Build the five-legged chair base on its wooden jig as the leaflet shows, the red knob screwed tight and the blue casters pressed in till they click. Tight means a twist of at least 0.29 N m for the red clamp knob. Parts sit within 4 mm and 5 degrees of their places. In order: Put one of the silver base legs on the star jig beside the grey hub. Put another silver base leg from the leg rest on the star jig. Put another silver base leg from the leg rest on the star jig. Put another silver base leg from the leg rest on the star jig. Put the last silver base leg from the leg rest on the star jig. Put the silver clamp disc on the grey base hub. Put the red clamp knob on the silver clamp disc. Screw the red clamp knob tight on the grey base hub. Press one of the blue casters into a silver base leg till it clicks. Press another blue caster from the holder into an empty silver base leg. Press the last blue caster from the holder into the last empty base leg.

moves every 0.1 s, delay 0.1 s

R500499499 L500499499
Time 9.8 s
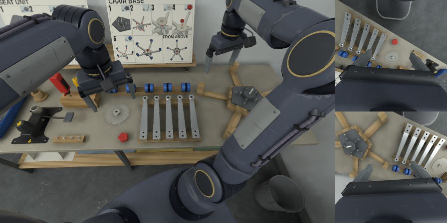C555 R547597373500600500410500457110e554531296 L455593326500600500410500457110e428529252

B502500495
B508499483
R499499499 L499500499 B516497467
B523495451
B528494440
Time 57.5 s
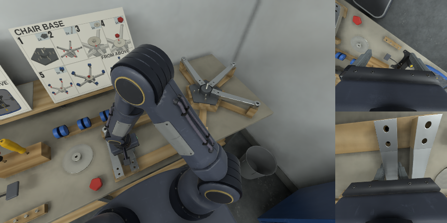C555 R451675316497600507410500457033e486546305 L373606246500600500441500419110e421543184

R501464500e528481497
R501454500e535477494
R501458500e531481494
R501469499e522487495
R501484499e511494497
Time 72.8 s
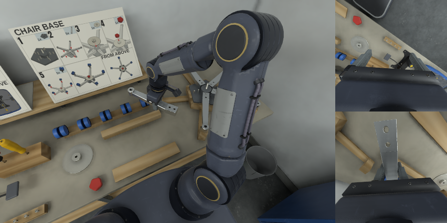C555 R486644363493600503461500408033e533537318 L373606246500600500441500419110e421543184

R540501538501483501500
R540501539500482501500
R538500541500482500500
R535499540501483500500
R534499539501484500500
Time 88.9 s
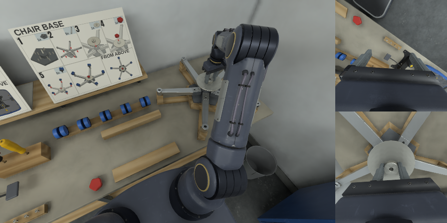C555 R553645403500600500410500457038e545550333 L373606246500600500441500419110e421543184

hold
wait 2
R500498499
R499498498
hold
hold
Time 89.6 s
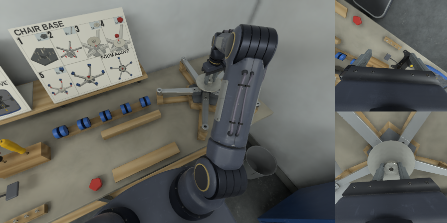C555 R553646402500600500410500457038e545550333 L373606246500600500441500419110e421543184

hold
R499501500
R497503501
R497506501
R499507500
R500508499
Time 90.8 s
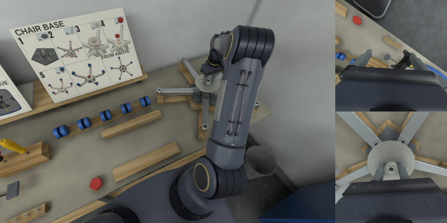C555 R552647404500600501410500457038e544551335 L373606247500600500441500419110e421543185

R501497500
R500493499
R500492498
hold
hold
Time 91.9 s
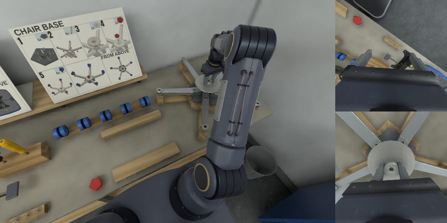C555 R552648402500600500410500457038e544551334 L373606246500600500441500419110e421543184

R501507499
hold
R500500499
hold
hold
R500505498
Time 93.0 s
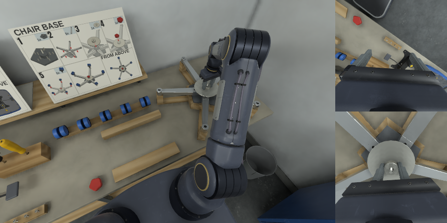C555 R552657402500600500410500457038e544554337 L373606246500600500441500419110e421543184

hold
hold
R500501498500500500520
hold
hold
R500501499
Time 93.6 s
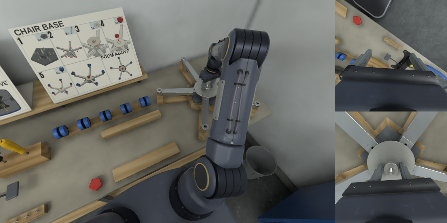C555 R552657402500600500410500457053e544554338 L373606246500600500441500419110e421543184

hold
hold
R501495499
R501485499
R498472496500499500504
R491461490500498500500
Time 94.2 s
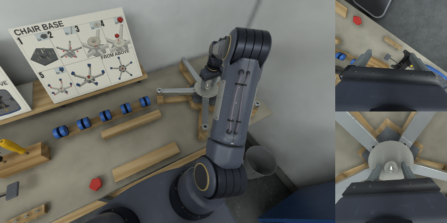C555 R552653402500600500410500457058e544553337 L373606246500600500441500419110e421543184

R477465479500497500500
R461485466500494500500
R450499456500493500500
R445503450500492500500
R446502449500492500500
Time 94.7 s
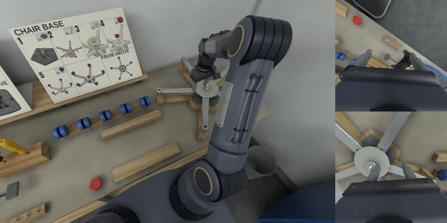C555 R535644387500600501414500449062e542542324 L373606246500600500441500419110e421543184

R447504449499492500500
R448506449499492500500
R449505450499492501500
R451503452500492501500
R451503452500492500500
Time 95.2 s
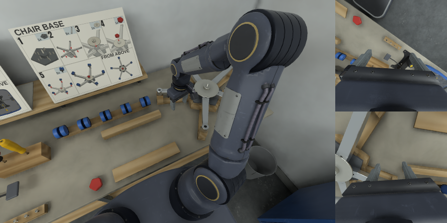C555 R507646362500600500422500437062e537534313 L373606246500600500441500419110e421543184

R449504450499492500500
R450504452499492500500
R449504452500492501500
R450505453500492501500e468499491
R449505451499492501500
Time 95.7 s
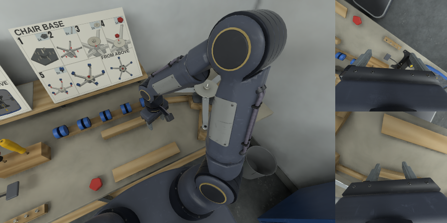C555 R481648337500600501432500427062e527532308 L373606246500600500441500419110e421543184

R449504451499492500500
R448503450499492500500
R450502451500493501500
R449502452500493501500
R447503453500492501500
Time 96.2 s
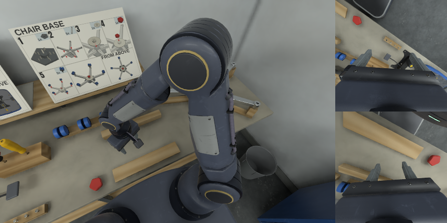C555 R454650311500600500443500418062e508533301 L373606246500600500441500419110e421543185

R447505454499492501500
R448506452499492501500
R451507453500492500500
R459508458500493500500
R470514469499495501500
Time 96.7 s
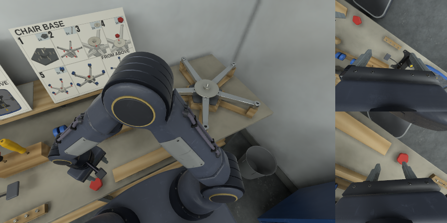C555 R428654287501600500455501411062e487541291 L373606247500600500441500419110e421543185

R483521481499497501500
R492525491
R497526498
R500519501
hold
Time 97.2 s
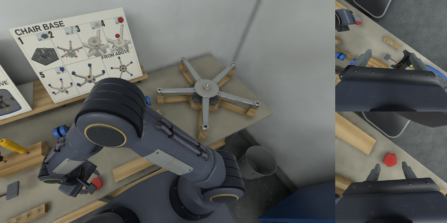C555 R420665280501600499458500409062e475549287 L373606247500600500441500419110e421543185

R501501500
hold
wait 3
R502500501
hold
hold
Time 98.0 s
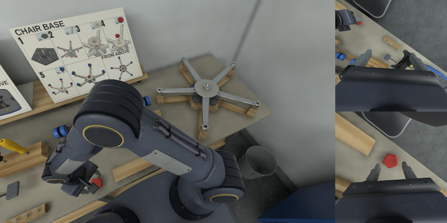C555 R421666281500600499458499409062e474550287 L373606247500600500441500419110e421543185

hold
R501506500
R501513500
R502520501501500500500
R502522502
R503522501
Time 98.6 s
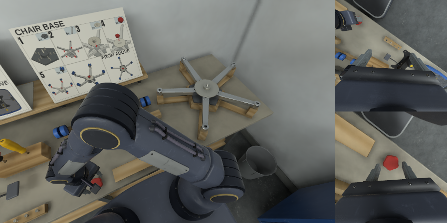C555 R421671281500600500458500409062e471553287 L373606247500600500441500419110e421543185

R502516501
R502509501
hold
hold
R501499500500500501460
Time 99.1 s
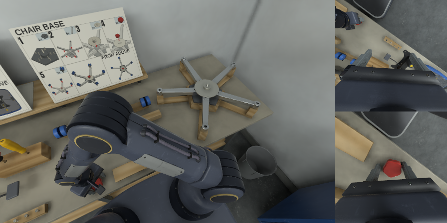C555 R421679281500600500458500409062e468557287 L373606247500600500441500419110e421543185

R501499499500500500460
R501499500500500500460
hold
R501499500500500500460
R501499500500500500460
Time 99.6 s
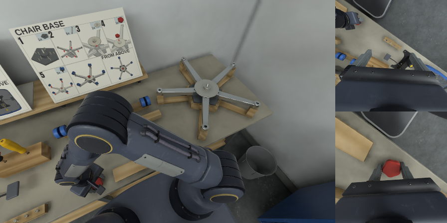C555 R421678281500600500458500409047e468557287 L373606247500600500441500419110e421543185

R500498499500500500490
R500491499500500500490
R501482498500500501490
R502470499
R502463500
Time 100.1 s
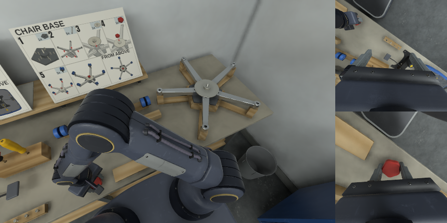C555 R421675281500600500458500409047e470555287 L373606247500600500441500419110e422543185

R501466500
R501475500
R500487500
R500495500
hold
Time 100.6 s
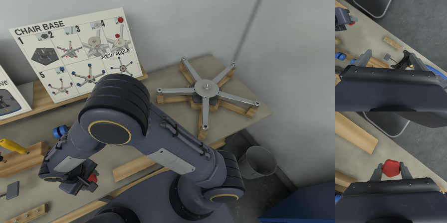C555 R421661281499600500458500409047e477547287 L373606247500600500441500419110e421543185

hold
R510498507500499500500
R519497516500498500500
R531493530500497500500
R541491540500496500500
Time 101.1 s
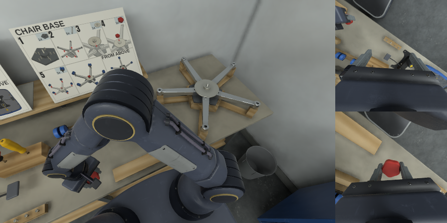C555 R425661284500600500459500409047e480546289 L373606247500600500441500419110e422543185

R549490547500495500500
R551491548500495499500
R553492549501495499500
R552493548501495499500
R554493549500495500500
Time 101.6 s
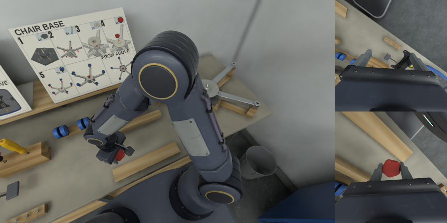C555 R448656307500600500467500406047e499537303 L373606247500600500441500419110e421543185

R556491549500496500500
R556490549500496500500
R555489549501495499500
R555490549501495499500
R553491546500495499500
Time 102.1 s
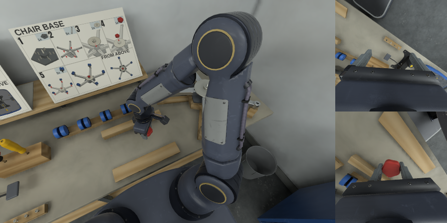C555 R476652333500600500475500403047e524534312 L373606246500600500441500419110e421543184

R553491546500495500500
R552490545500495500500
R551490547501495499500
R552491550501495499500
R553492552501495500500
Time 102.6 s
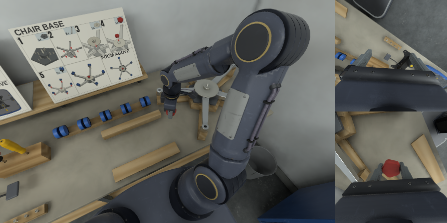C555 R503647356500600500484500401047e540535313 L373606246500600500441500419110e421543184

R553492552500495500500
R554491552500495500500
R552490550501495499500
R553490548501495499500
R552491545501495500500
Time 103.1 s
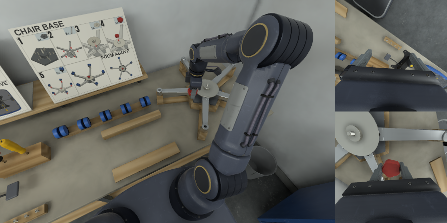C555 R530643383500600500493500400047e547540321 L373606246500600500441500419110e421543184

R546493540500496500500
R536496532501497500500
R523503520501498500500
R513509510
R505512503500499499500
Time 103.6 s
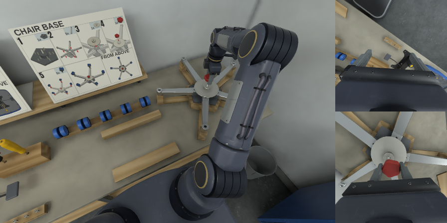C555 R551641401500600500499500400047e552549330 L373606246500600500441500419110e421543184

R502512500
R501508499
hold
hold
hold
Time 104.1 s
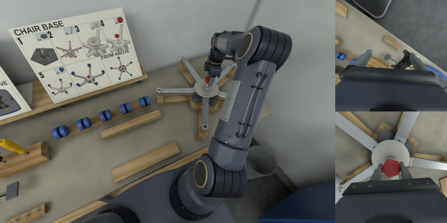C555 R553646403501600500500500400047e552551333 L373606246500600500441500419110e421543184

hold
hold
R500499498
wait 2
R500498499
hold
R500499500
R498502501
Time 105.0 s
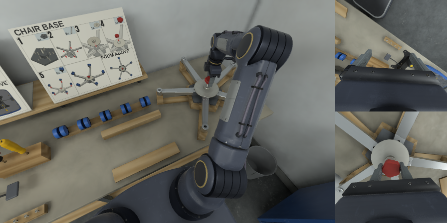C555 R553646402501600500500500400047e552551333 L373606246500600500441500419110e421543184

R497505503
R497508502
R499511500
R500512499
R500515499500500501500
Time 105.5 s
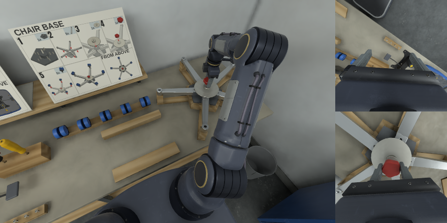C555 R552648404501600500500500400047e552553334 L373606246500600500441500419110e421543184

R500516499
hold
hold
R501510499
R501504499
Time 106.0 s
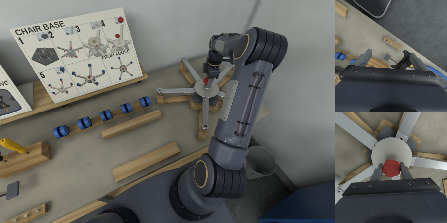C555 R552649405501600501500501400047e552553336 L373606247500600500441500419110e421543185

R501499499
R501495500500500500500
R501494500
hold
hold
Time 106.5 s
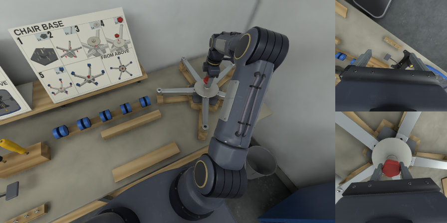C555 R552647404500600500500500400047e552553334 L373606246500600500441500419110e421543184

hold
R502501498
R503504497
R503507497
R501508498e497502503
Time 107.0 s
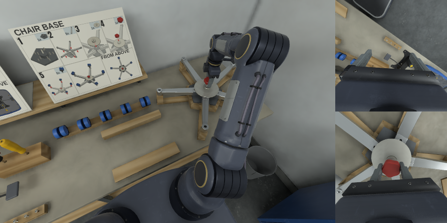C555 R552648403500600500500500400047e552553334 L373606246500600500441500419110e421543184

R501509498
R501507498
R501504498
hold
hold
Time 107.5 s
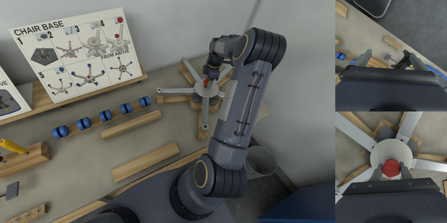C555 R552651403500600500500500400047e552553335 L373606246500600500441500419110e421543184

R501502498500522500500
R501502498500545500500
R501502498500556500500
R501502498500556500500
R500502498500557500500
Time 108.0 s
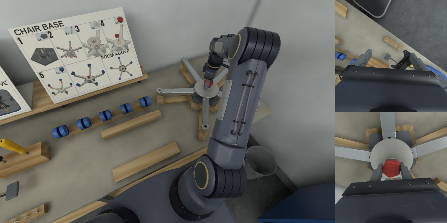C555 R552651403500600500444501417047e549553336 L373606246500600500441500419110e421543184

R500502498500557500500
R500502498500558500500
R500502498500557500500
R500502499500556500500
R500502499500557500500
